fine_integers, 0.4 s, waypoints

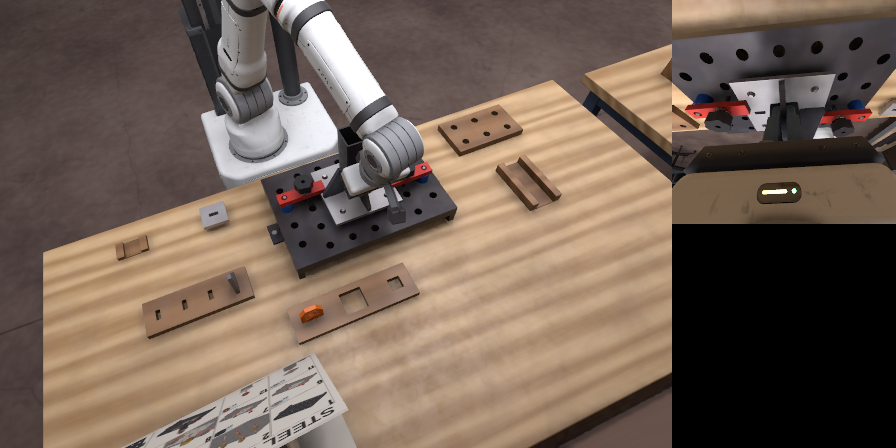R 455 140 892, -42 0 -91, 0 -100 0, 7. Base. Camera 909 -76 1522, -53 17 -83, 38 92 -5
45513,13984,89181,-30644,-80,6811,740,0,0,0

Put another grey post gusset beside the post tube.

45525,13988,89159,-30643,-80,6811,1940,1,3,0
